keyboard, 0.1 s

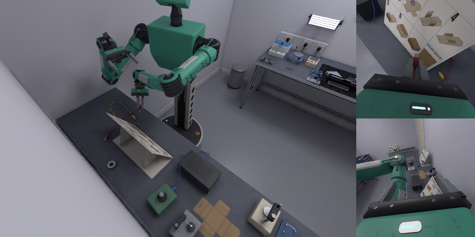R -265 483 788, 66 22 -72, -73 -2 -68, 110. L -252 819 822, -1 77 -64, -100 -1 1, 15. Base. Camera 1879, 0 75 66, 100 -1 0

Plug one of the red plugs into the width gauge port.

L> x15 B 1 11 0.0
